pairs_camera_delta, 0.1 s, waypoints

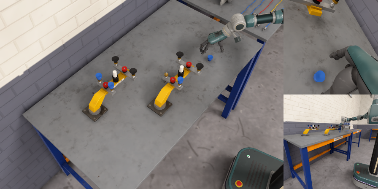R 409 -252 1666, 1 58 81, -100 3 -1, 96, tips 15 -12 123, 24 102 125, 6 106 125, -10 40 66, -22 39 60. Base. Camera 2155, -2 -58 -82

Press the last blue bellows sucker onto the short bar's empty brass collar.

position x=+0 y=+2 z=+3 rotation rx=-0.5 ry=+0.1 rz=+0.2 grip=-3 thumb thumb_x=+0 thumb_y=+5 thumb_z=+1 index index_x=+0 index_y=-3 index_z=+0 middle middle_x=+0 middle_y=-8 middle_z=+0 ring ring_x=+0 ring_y=+1 ring_z=-1 little little_x=+0 little_y=+0 little_z=+0 | base forward=+0 left=+0 turn_left=+0.0
